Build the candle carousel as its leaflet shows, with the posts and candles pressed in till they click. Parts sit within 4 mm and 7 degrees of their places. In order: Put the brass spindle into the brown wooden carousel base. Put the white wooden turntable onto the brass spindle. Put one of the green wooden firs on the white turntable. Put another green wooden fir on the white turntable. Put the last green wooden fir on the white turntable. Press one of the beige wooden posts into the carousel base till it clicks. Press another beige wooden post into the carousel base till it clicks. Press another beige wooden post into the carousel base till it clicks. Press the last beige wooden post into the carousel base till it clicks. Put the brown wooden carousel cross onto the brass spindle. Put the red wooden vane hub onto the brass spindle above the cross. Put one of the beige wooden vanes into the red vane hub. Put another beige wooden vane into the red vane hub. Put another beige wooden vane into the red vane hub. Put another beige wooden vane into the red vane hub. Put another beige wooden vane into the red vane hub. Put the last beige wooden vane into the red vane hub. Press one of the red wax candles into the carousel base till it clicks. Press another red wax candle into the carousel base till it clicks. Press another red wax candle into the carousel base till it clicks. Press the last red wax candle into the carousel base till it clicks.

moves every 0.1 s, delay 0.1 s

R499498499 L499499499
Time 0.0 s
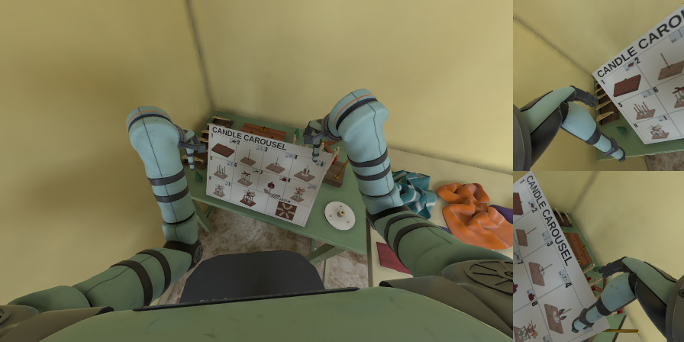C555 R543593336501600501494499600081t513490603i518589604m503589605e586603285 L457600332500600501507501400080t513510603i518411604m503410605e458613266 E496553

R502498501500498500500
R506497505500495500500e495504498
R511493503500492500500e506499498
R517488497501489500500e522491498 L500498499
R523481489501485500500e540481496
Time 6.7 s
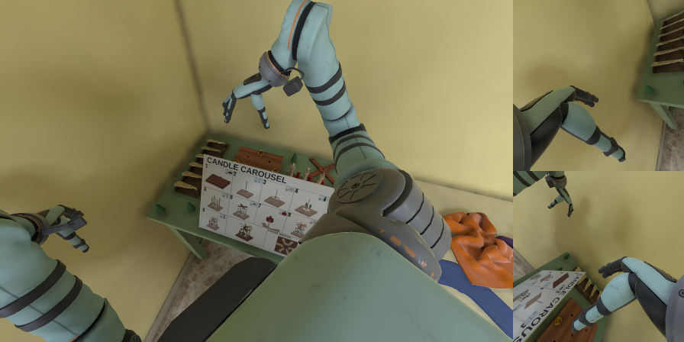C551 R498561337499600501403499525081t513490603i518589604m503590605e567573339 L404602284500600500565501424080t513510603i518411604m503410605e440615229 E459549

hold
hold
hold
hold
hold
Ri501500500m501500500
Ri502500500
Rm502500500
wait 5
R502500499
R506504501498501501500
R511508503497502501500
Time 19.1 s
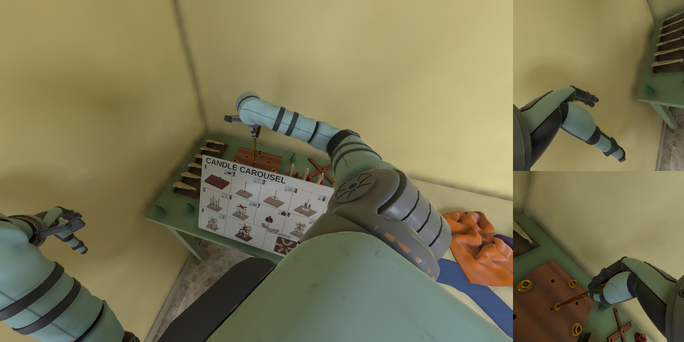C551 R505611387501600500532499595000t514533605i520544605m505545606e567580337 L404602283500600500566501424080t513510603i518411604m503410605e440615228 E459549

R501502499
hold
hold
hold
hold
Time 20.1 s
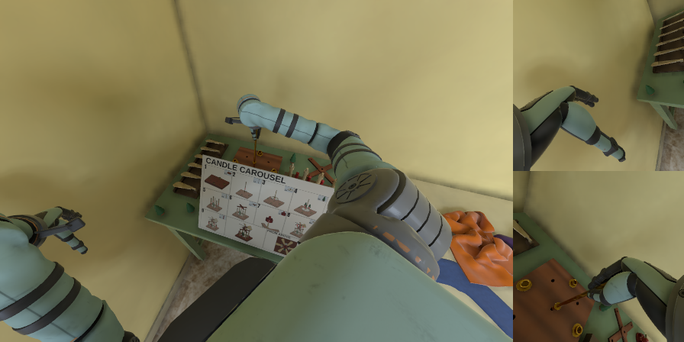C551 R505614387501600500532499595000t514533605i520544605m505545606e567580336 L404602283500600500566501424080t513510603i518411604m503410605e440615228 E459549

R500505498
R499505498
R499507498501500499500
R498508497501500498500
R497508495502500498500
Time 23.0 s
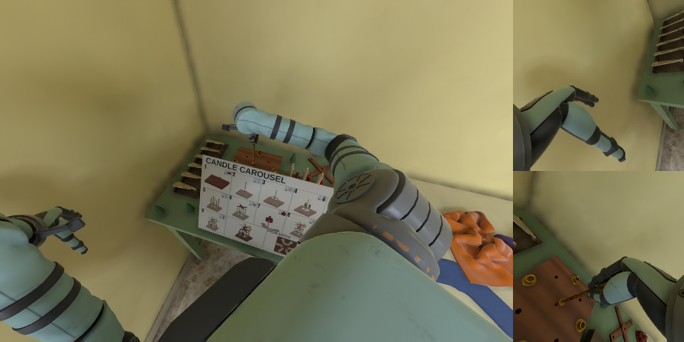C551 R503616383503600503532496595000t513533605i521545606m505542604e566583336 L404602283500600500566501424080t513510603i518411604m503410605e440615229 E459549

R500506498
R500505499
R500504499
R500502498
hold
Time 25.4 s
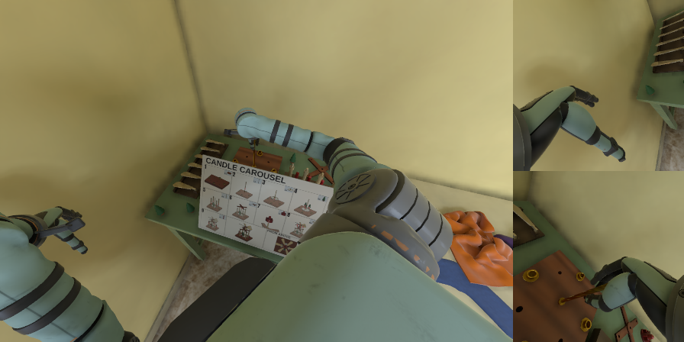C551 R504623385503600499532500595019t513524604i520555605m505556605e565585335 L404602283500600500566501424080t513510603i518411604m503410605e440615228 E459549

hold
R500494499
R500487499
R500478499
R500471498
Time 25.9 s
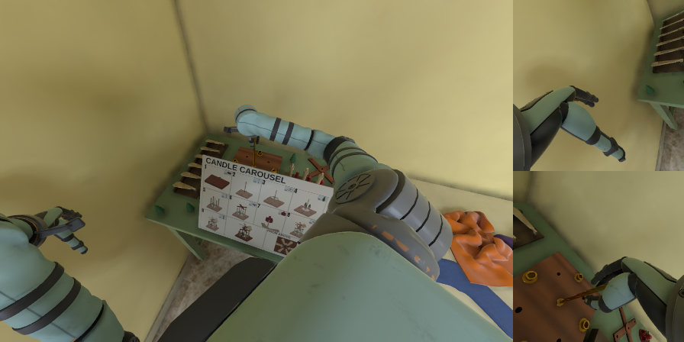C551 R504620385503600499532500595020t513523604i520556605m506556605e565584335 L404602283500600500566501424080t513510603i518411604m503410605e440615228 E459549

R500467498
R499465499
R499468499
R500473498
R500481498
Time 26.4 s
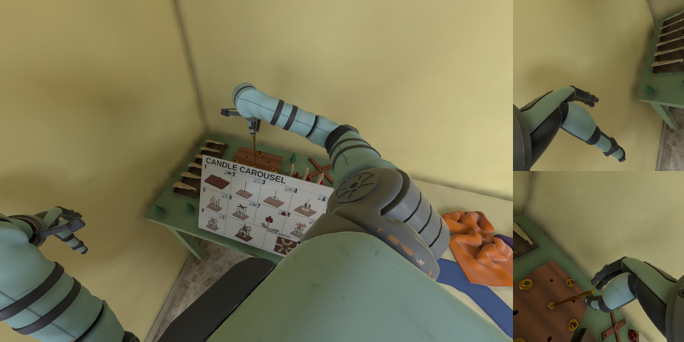C551 R504603385503600499532500595020t513523604i520556605m506556605e565577339 L404602283500600500566501424080t513510603i518411604m503410605e440615229 E459549

R500491498
hold
hold
hold
hold
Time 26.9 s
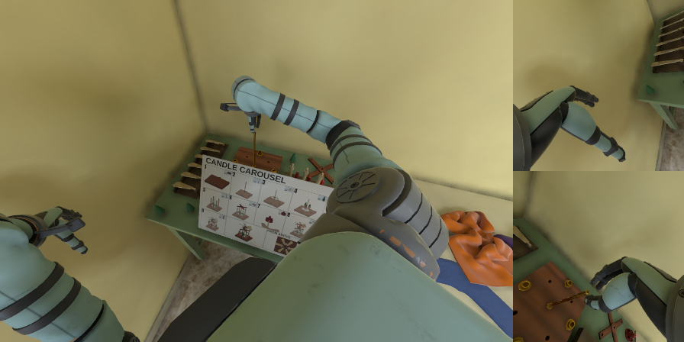C551 R504600385503600499532500595020t513523604i520556605m506556605e565574340 L404602283500600500566501424080t513510603i518411604m503410605e440615228 E459549

hold
hold
hold
hold
Re502492502
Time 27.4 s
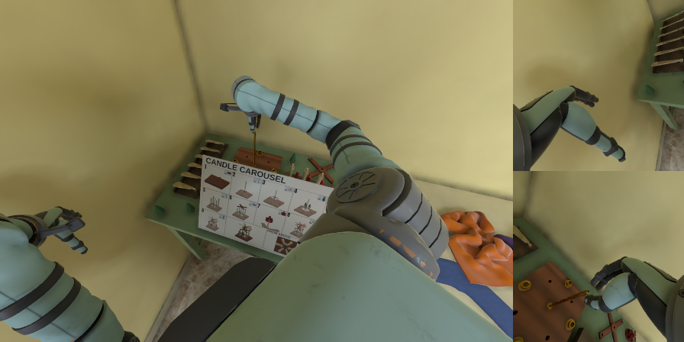C551 R504600385503600499532500595020t513523604i520556605m506556605e565574340 L404602283500600500566501424080t513510603i518411604m503410605e440615228 E459549

Re506477505
Re508468506
R500497498e506466506
Re503466505
Re502469503
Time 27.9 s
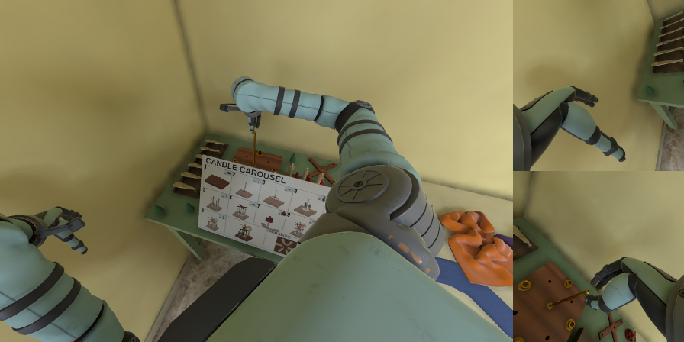C551 R504600384504600499532500595020t513523604i520556605m506556605e567562342 L404602283500600500565501424080t513510603i518411604m503410605e440615228 E459549

Re500473502
hold
hold
hold
hold
R505493496500498501500t500494500i500505500m500505500
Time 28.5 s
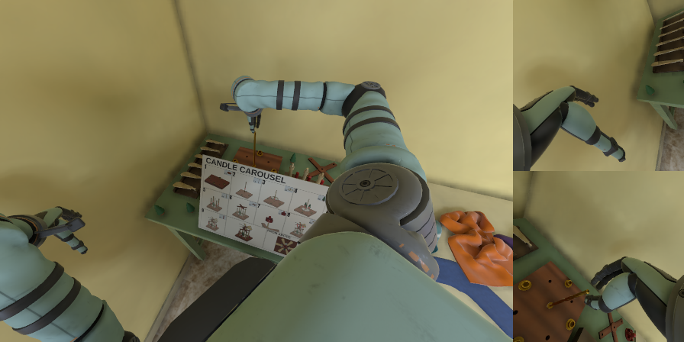C551 R504600384503600499532500595020t513523604i520556605m506556605e568551343 L404602283500600500566501424080t513510603i518411604m503410605e440615229 E459549

R509488494500496501500t500489500i500510500m500511500
R512488491500493502500i500510500
R514490489501489503500
R518492485501486503500
R521494481500484504500
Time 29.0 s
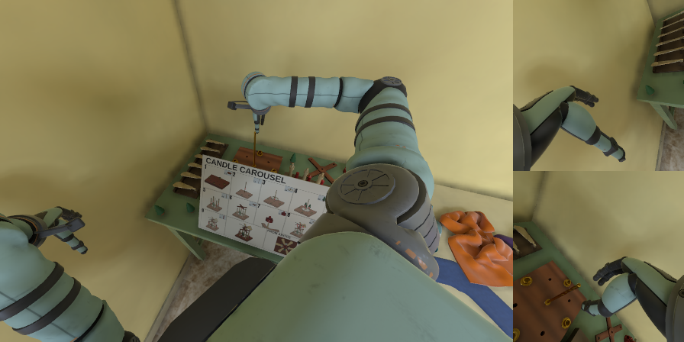C551 R509596381500600500521500598040t513513604i520566606m506566605e577546339 L404602283500600500565501424080t513510603i518411604m503410605e440615228 E459549

R522498479500482504500
R523501479500482504500
R524503478499482505500
R524504477499481505500
R524505476499481504500
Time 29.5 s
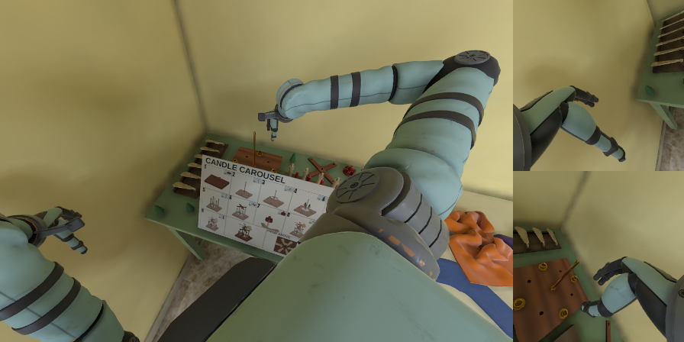C551 R520596371493600499488500599042t513513604i520567605m506567605e594528323 L404602283500600500565501424080t513510603i518411604m503410605e440615229 E459549

R524506475498482504500
R524508475497482505500
R525510475497482505500
R526512474497482504500
R525512473497482504500
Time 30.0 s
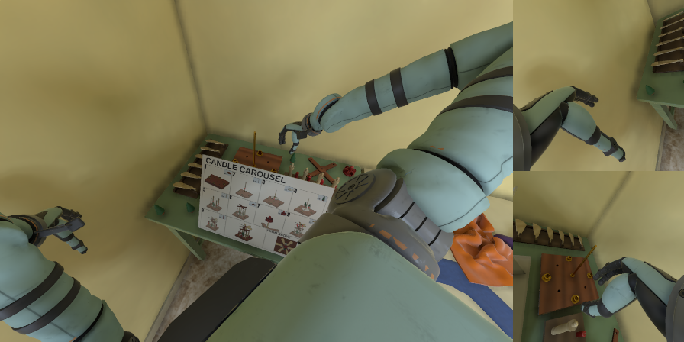C551 R533601358486599493454500589042t513513604i520567605m506567605e596509308 L404602283500600500566501424080t513510603i518411604m503410605e440615229 E459549

R525512472497482504500
R525513472497482503500
R525513472497481503500
R525514471496481503500
R524515471495482502500
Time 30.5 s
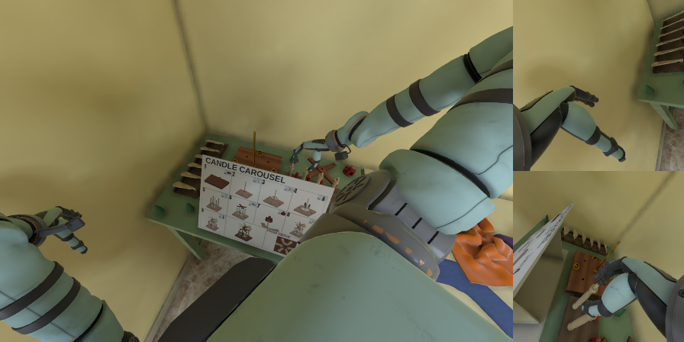C551 R546608343484597483426499568042t513513604i520567605m506567605e594505305 L404602283500600500566501424080t513510603i518411604m503410605e439615229 E459549

R524515472495482502500
R524516472496482502500
R524517472496481502500
R524518472495481501500
R524519473495482500500
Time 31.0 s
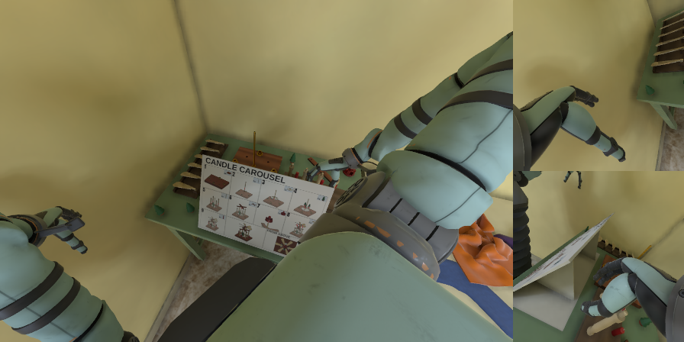C551 R559617327487595471407499538042t513513604i520567605m506567605e594509309 L404602283500600500565501424080t513510603i518411604m503410605e439615229 E459549

R523519473495482500500
R523519473495481500500
R522521473496481500500
R521522472496481499500
R521522472496481499500
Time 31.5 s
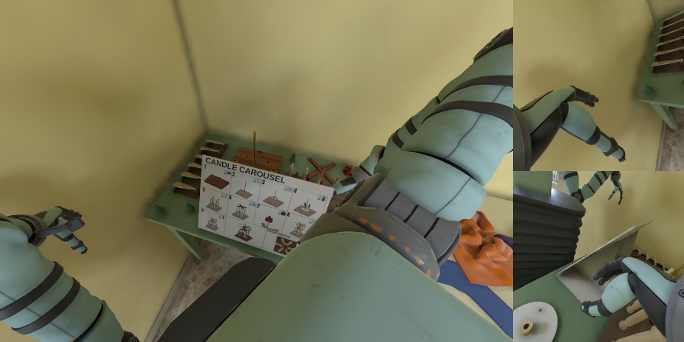C551 R572628312498592460400499504042t513512604i520567605m506567605e596519315 L404602283500600500565501424080t513510603i518411604m503410605e439615229 E459549

R520522472496482499500
R517522474496482498500
R514522476496483498500
R511520481497486498500
R508517485498489498500
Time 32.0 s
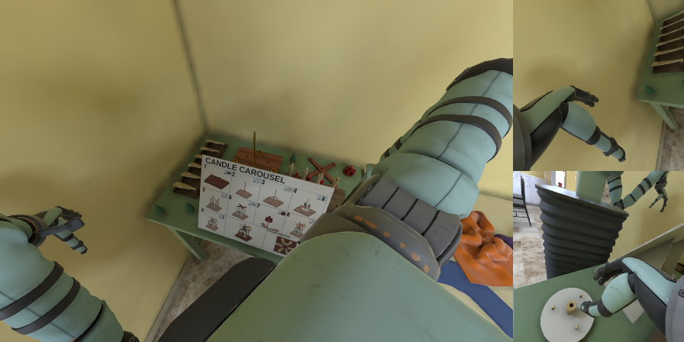C551 R582641298513588455405499470042t513512604i520567605m506567605e600532318 L404602283500600500566501424080t513510603i518411604m503410605e439615229 E459549

R505516488499493499500
R503514490
R502508493
hold
hold
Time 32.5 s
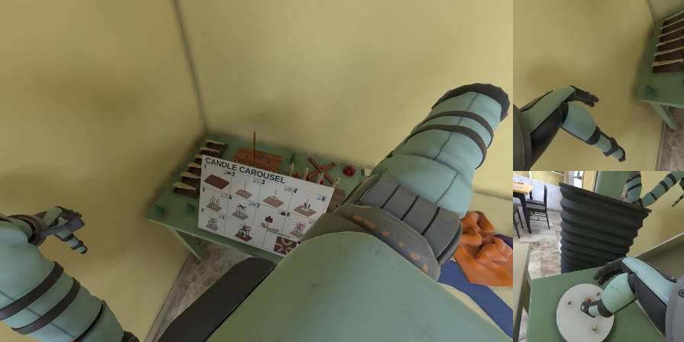C551 R586649292519587455408499460042t513512604i520567605m506567605e601540319 L404602283500600500566501424080t513510603i518411604m503410605e439615229 E459549

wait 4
R499499500
hold
R500499499
hold
hold
R500506499
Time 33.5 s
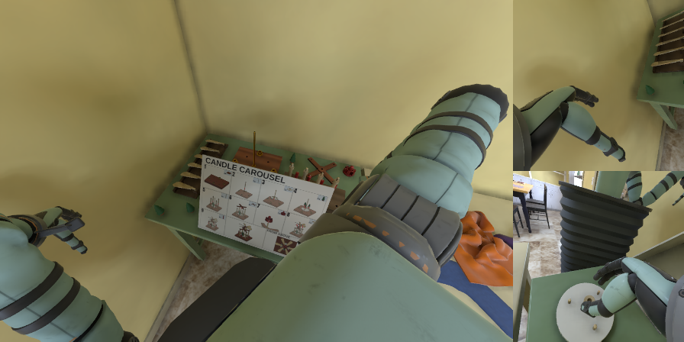C551 R586649292519587455408500460042t513512604i520567605m506567605e601541319 L404602283500600500566501424080t513510603i518411604m503410605e439615229 E459549

R500513499500500499500
R501517500
R502518500t500503500i500497500m500497500
R501515499t500505500i500495500m500495500
R500510498i500495500m500495500
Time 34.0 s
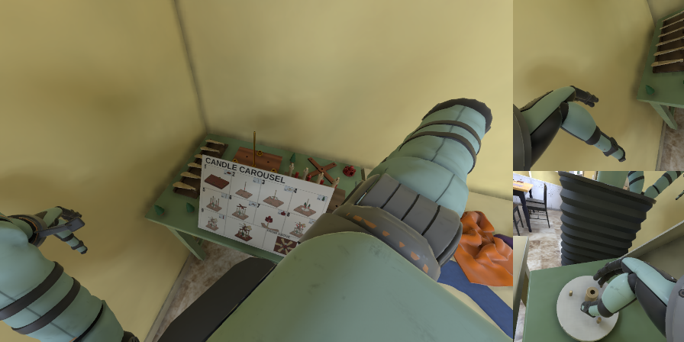C551 R586657293520587454408500460041t513513604i520566605m506566605e602548319 L404602283500600500566501424080t513510603i518411604m503410605e439615229 E459549

R499505498t500504500i500495500m500495500
Rt500504500i500495500m500495500
Ri500495500m500495500
R500498499t499504500i500494500m500495500
Rt499504500i500494500m500495500
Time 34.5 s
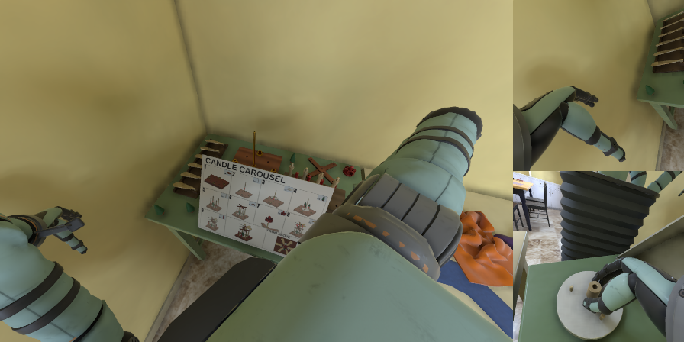C551 R586660293520587455408500460028t513519604i520559606m506559605e602552319 L404602283500600500566501424080t513510603i518411604m503410605e439615229 E459549

Rt500504500i500494500m500495500
Rt500504500i500494500m500495500
Rt500499500i500498500m500495500
Rt500503499i500498499m500499499
Rt501508498i500497498m500498498
Rm500499499
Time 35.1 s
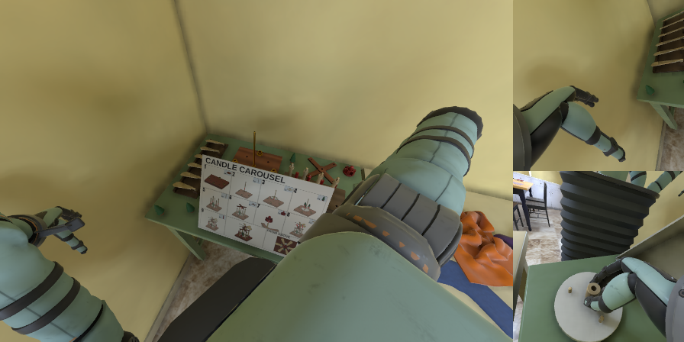C551 R586660293520587455408500460017t513522604i520551606m506552605e602551319 L404602283500600500566501424080t513510603i518411604m503410605e439615229 E459549

Rt501508498i499496499m500497499
R500497499
R500490498
R500481498
R502470501
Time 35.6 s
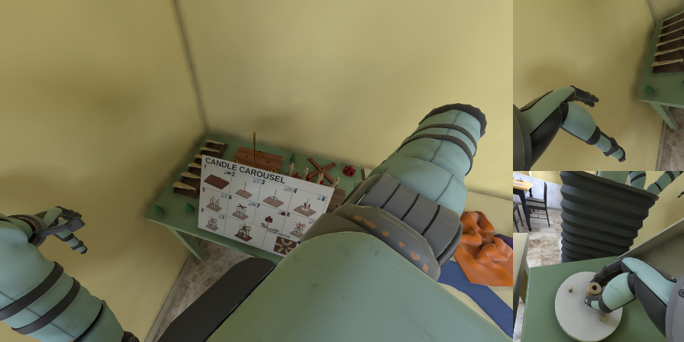C551 R586657292520587455408500460016t513523604i520551606m506552605e602550319 L404602283500600500566501424080t513510603i518411604m503410605e439615229 E459549

R504462505
R505456511
R507453516
R510452520
R512453525499502501500
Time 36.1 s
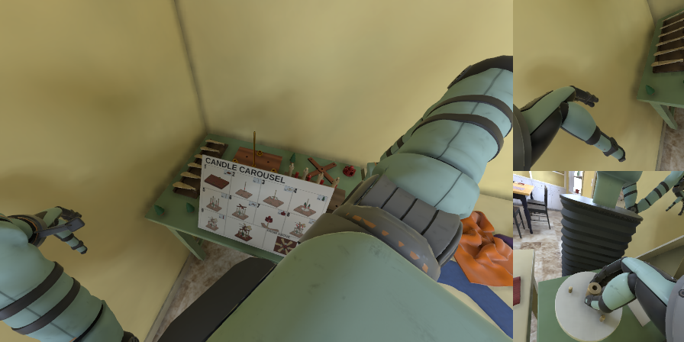C551 R589635298520587455408501460016t513523604i520551605m506552605e599530318 L404602283500600500566501424080t513510603i518411604m503410605e439615229 E459549

R513455530500505501500
R512458534500508500500
R510461538500510500500
R507464541501511501500
R501468544501513501500
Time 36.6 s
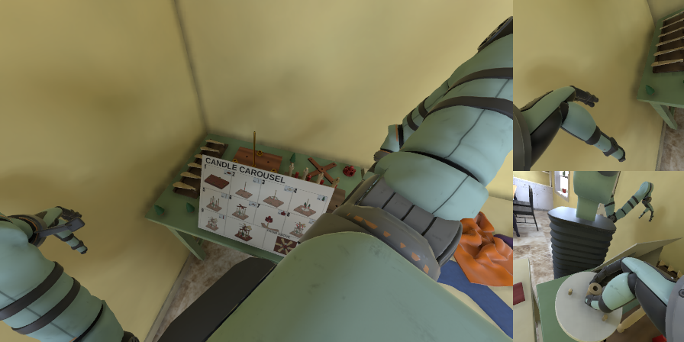C551 R595612317514587453404500472015t513524604i520551605m506552605e594514314 L404602283500600500566501424080t513510603i518411604m503410605e439615229 E459549

R496472546501515501500
R490478546502516501500
R483483545502517501500
R476488544502518501500
R471493541503518500500
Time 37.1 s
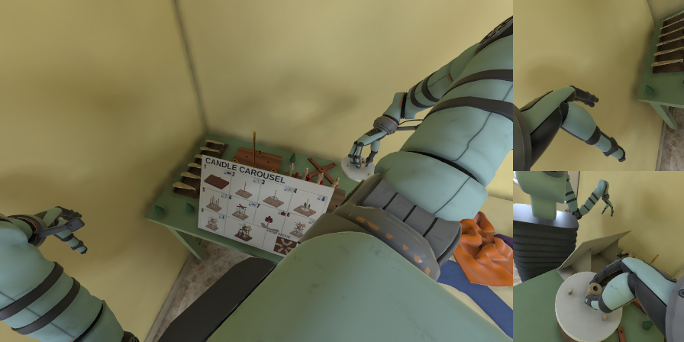C551 R589600343499589454400499501015t513524604i520551605m506552605e594515315 L404602283500600500565501424080t513510603i518411604m503410605e439615229 E459549

R465496537503517500500
R460497534503516501500
R457499529503515500500
R454500525502515500500
R451499522502514501500
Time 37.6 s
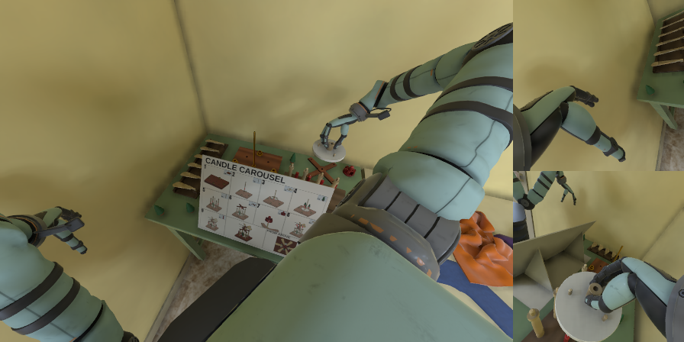C551 R568600362487590459405500530015t513524604i520551605m506552605e595519317 L404602283500600500566501424080t513510603i518411604m503410605e439615228 E459549

R450497519503513501500
R449496516503513500500
R449496514502512500500
R453493511502509500500
R459490508502507501500
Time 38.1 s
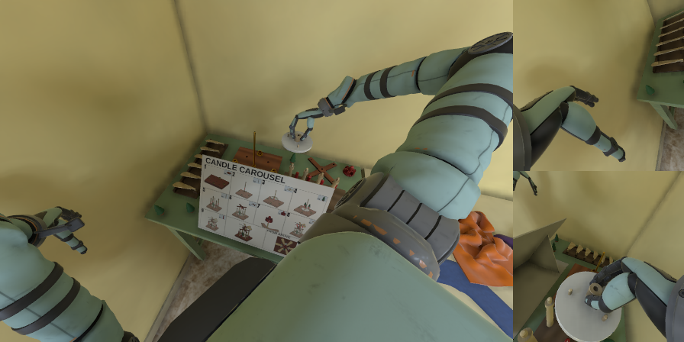C551 R540599372479591465414499551015t513524604i520550605m506552605e595523319 L404602283500600500566501424080t513510603i518411604m503410605e439615229 E459549

R470490506
R480491504501502501500
R489494501
R496496499t500506499i500497499m499496498
hold
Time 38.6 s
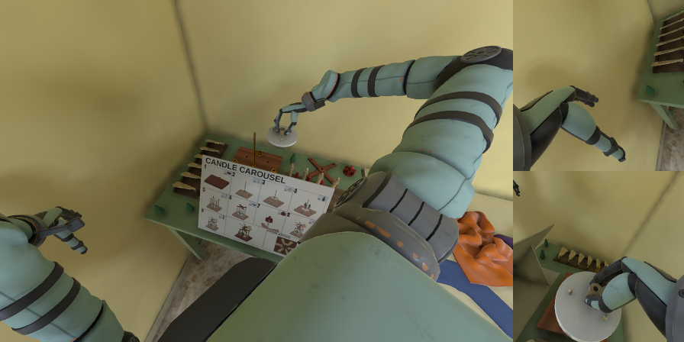C551 R528596375476592467416498555015t513524604i520550605m506552605e595528322 L404602283500600500566501424080t513510603i518411604m503410605e440615228 E459549

hold
hold
hold
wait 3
R500498497
hold
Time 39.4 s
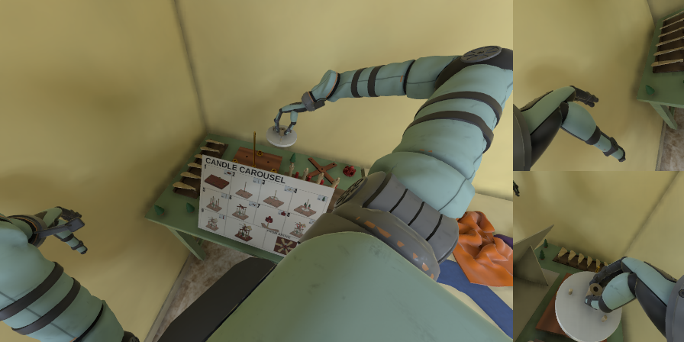C551 R528596375476591468416497555015t513524604i520550605m505552605e595528322 L404602283500600500566501424080t513510603i518411604m503410605e440615228 E459549

hold
hold
R493498502500501500500
R485498505499502500500
R479498507499503499500
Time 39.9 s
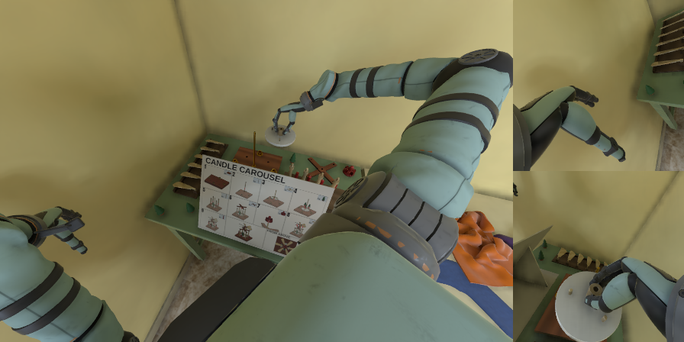C551 R526596376476591467417498556015t513524604i520550605m505552605e595529322 L404602283500600500566501424080t513510603i518411604m503410605e439615229 E459549

R476498508500504499500e494517511
R476499508500504500500
R477499507500503500500
R479498506500503500500
R481498505500503500500
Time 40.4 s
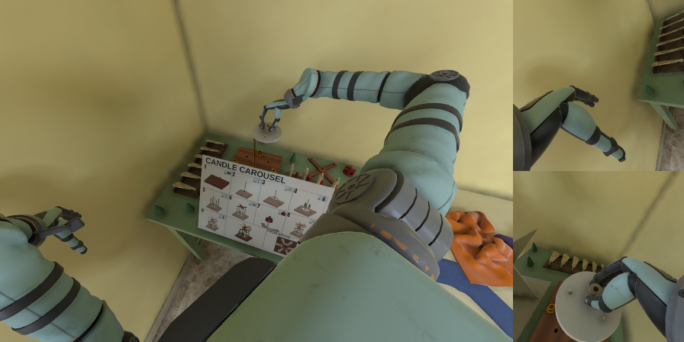C551 R514596381475591467421500561015t513524604i520550605m505552605e592539328 L404602283500600500566501424080t513510603i518411604m503410605e440615228 E459549

R484499504500503500500
R485499504500503500500
R487500504500502500500
R489500503500502500500
R492501501
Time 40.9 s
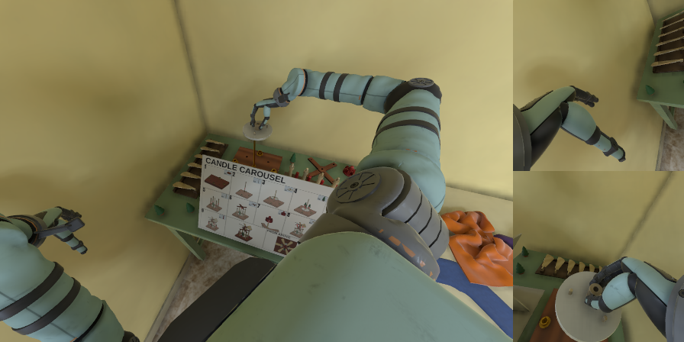C551 R506597384474591468423501564015t513524604i520550605m505552605e587545333 L404602283500600500566501424080t513510603i518411604m503410605e440615228 E459549

R496502500
R498503500
R499504499
R500505498
R500504498
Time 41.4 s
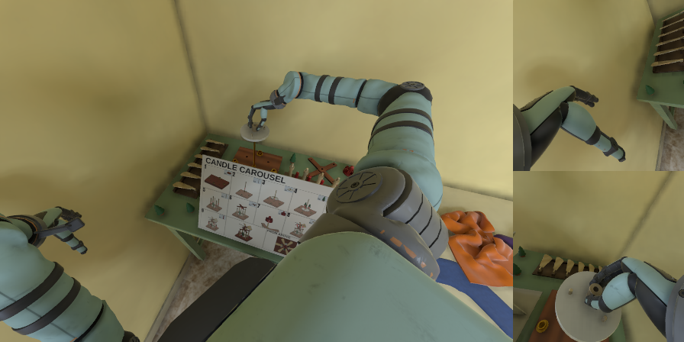C551 R503600385473591468424501565015t513524604i520550605m505552605e585547334 L404602283500600500566501424080t513510603i518411604m503410605e440615228 E459549

R500502498
hold
hold
hold
Rt499507498
hold
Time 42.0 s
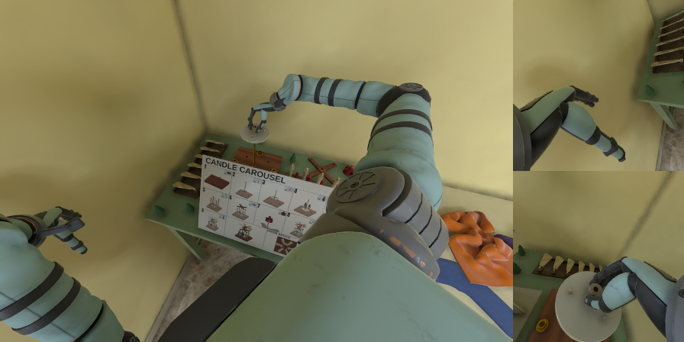C551 R503601385473591468424500565015t513524604i520550605m505552605e585548334 L404602283500600500566501424080t513510603i518411604m503410605e440615228 E459549

hold
R500504499
R500511498
R500516497501500500500
R500519497
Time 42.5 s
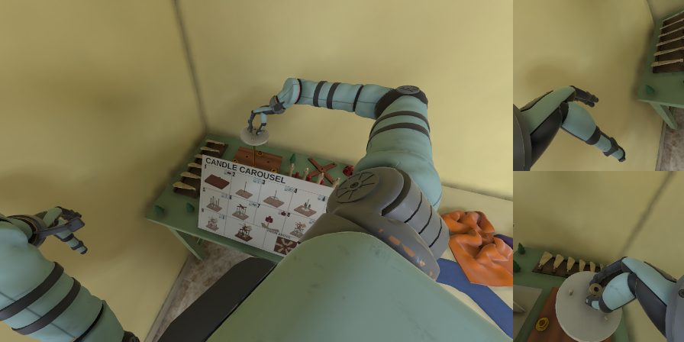C551 R503605385473591468424500565015t512524604i520550605m505552605e585549335 L404602283500600500566501424080t513510603i518411604m503410605e440615228 E459549

R500526497501500499500
R500532497
R501535498
R501536499
R500536499
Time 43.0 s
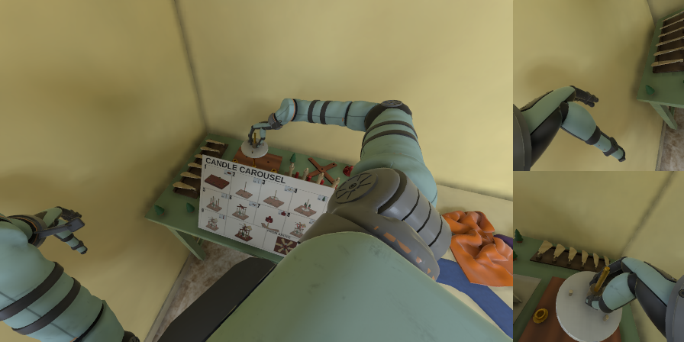C551 R504620384474591469424500565015t512524604i520550605m505553605e583558335 L404602283500600500566501424080t513510603i518411604m503410605e440615228 E459549

R500536498t501506499
R500535498
R499533498
R499528498
R500521498
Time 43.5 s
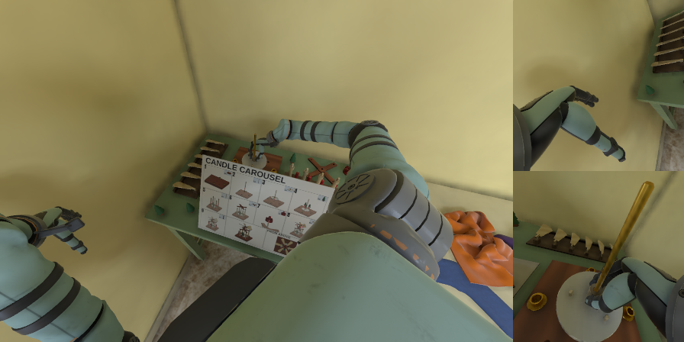C551 R503643384474591469424500565015t512524604i520550605m505552605e578571335 L404602283500600500566501424080t513510603i518411604m503410605e440615228 E459549

R500515499
R500510499
R500504498
R500500498
hold
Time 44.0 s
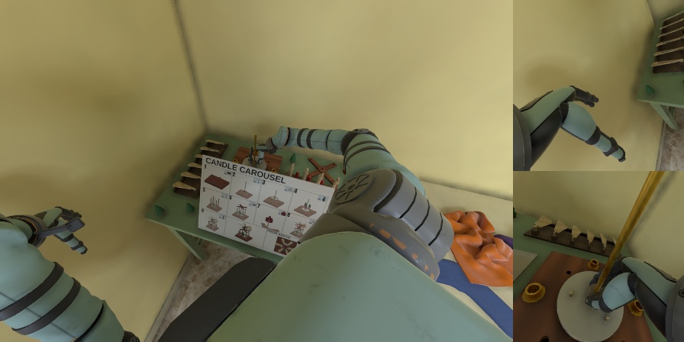C551 R503650384474591469424500565015t512524604i520550605m505553605e575577334 L404602283500600500566501424080t513510603i518411604m503410605e440615228 E459549

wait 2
Rt501503500i500499500m500498500
Rt500499500i500499500m500499500
Ri500501500m500501500
Rt500498500i500502500m500502500
Rt500498500i500503500m500502500
Rt500497500i500503500m500503500
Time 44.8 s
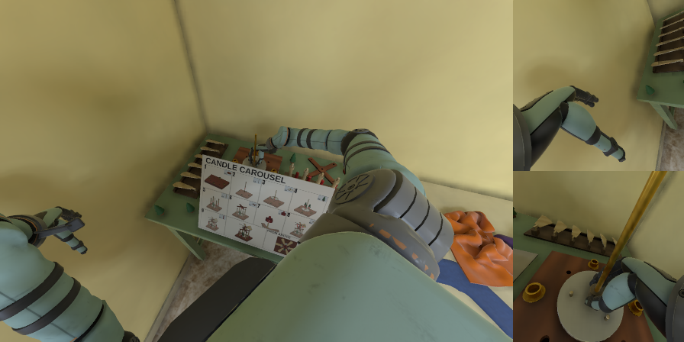C551 R504650384474591469424500565018t512522604i520551605m505555605e575577334 L404602283500600500566501424080t513510603i518411604m503410605e440615228 E459549

Rt500492500i500511500m500508500
Rt501493500i500512500m500509500
hold
hold
hold
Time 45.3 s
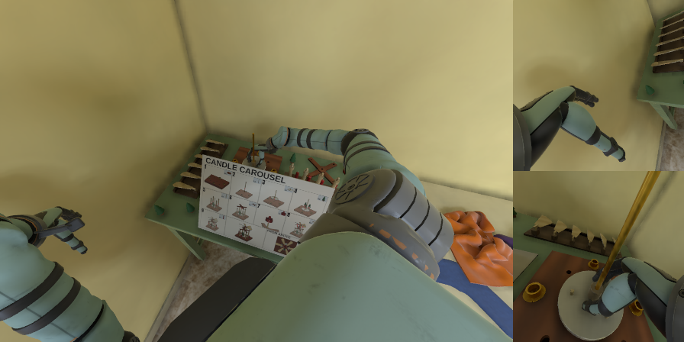C551 R504650384474591469424500565036t512515604i520563605m505564605e575577334 L404602283500600500566501424080t513510603i518411604m503410605e440615228 E459549

hold
R500495499
R501489501
R503485502
R504483502
R503486501
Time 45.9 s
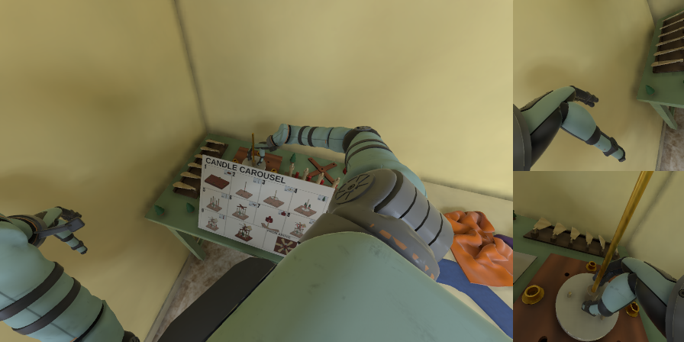C551 R504646385474591469424500565038t512514604i520564605m505565605e576575335 L404602283500600500566501424080t513510603i518411604m503410605e440615228 E459549

hold
hold
R500498499
hold
hold
R506494505
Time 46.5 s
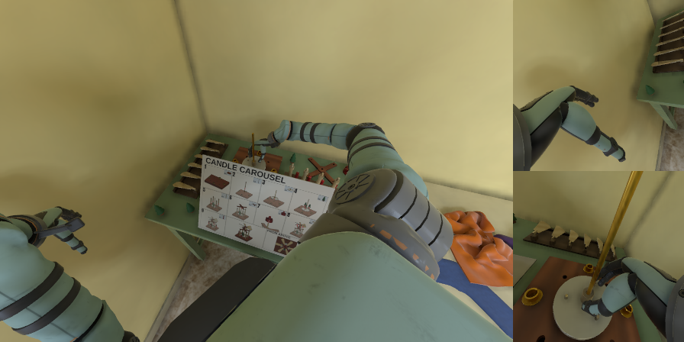C551 R505643386474591469424500565038t512514604i520564605m505565605e577573335 L404602283500600500566501424080t513510603i518411604m503410605e440615228 E459549

R513489512501500499500
R521487516503500498500
R528487517505500496500
R536488514507500494500
R542491510509500492500
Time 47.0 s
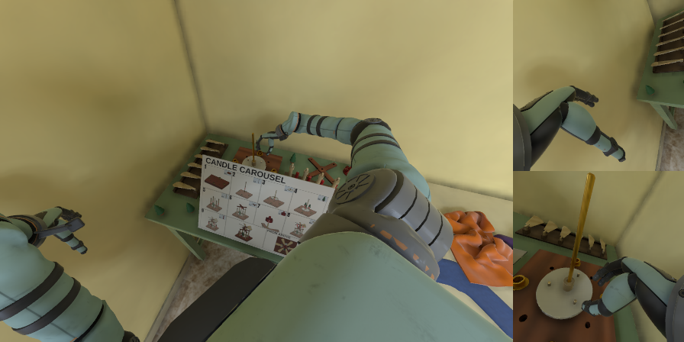C551 R516638394478594474424500565038t512514604i520564605m505565605e579570335 L404602283500600500566501424080t513510603i518411604m503410605e440615228 E459549

R545494506511500491500
R546498503511500491500
R545502502511500491500
R542505503511500491500
R535508504508500493500
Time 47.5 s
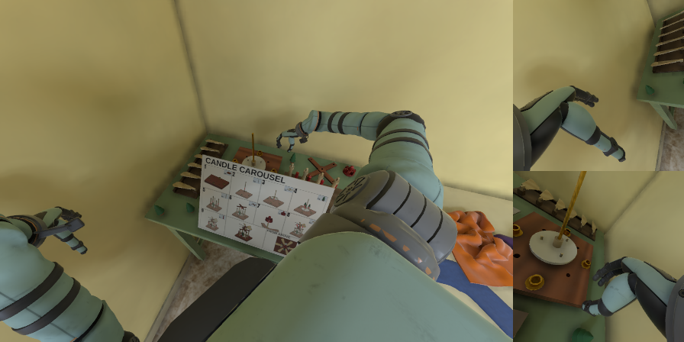C551 R539638398492599492424499565038t512514604i520564605m505565605e590561330 L404602283500600500565501424080t513510603i518411604m503410605e440615229 E459549

R528511505505500495500
R521511504
R514509503
R507504501501500500500
hold
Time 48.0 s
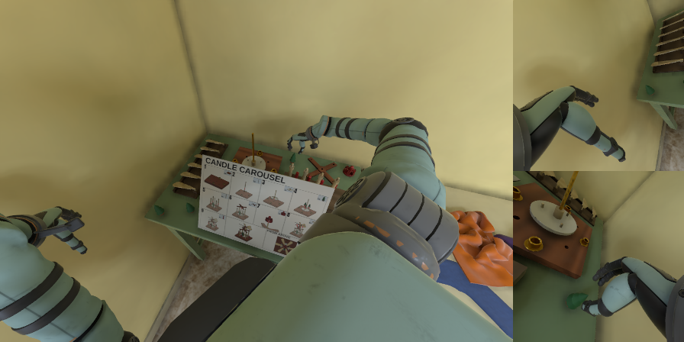C551 R554644401500600500424500565038t512514604i520564605m505565605e592564327 L404602283500600500566501424080t513510603i518411604m503410605e439615228 E459549

R500498498
hold
hold
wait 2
R501507498
R501515498
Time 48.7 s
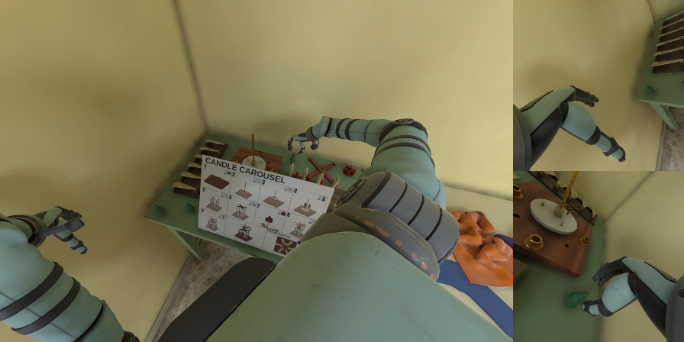C551 R554645401500600501424499565038t512514604i520564605m505565605e592565327 L404602283500600500566501424080t513510603i518411604m503410605e440615228 E459549

R500521498
R500523499t500504500i500497500m500497500
R500520499t500506500i500495500m500495500
R500514498m500495500
R500506498t500505500i500495500m500495500
